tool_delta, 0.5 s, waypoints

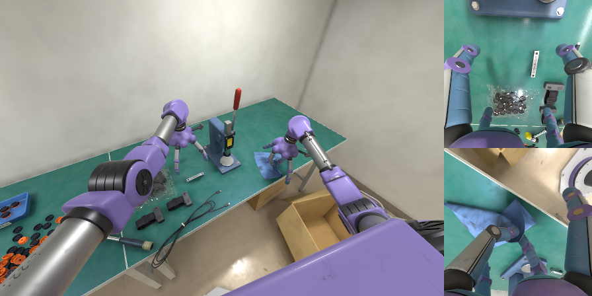R 295 700 605, -17 99 3, -94 -15 -31, 0, tips 0 -10 177, 121 0 174, 0 10 177, -127 0 172. L -193 636 608, 0 100 0, 98 0 -19, 195, tips 0 110 179, 110 0 179, 0 -110 179, -110 0 179. Camera 784, 0 69 72, 100 0 0

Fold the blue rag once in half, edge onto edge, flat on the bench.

R509526540516503481501t500502499i499500500m500497498r496500497 L500500500
